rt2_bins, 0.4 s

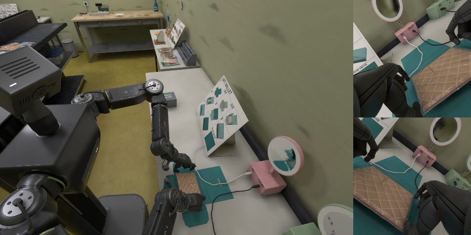R 509 -111 27, 0 14 -99, 99 13 2, 31, tips 9 9 91, 13 69 91, 5 37 63, -8 34 56, -18 33 50. L 492 34 28, 3 -13 -99, -99 -11 -1, 31, tips 10 -9 91, 13 -70 92, 5 -36 63, -8 -34 55, -18 -33 50. Base. Camera 428 -382 759, 5 74 -67, 100 -6 0

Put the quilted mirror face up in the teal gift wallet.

0 128 128 118 128 128 128 152 128 128 128 128 128 128 128 128 128 128 128 128 128 128 128 128 129 118 128 128 128 155 128 128 128 128 128 128 128 128 128 128 128 128 128 128 128 128 128 128
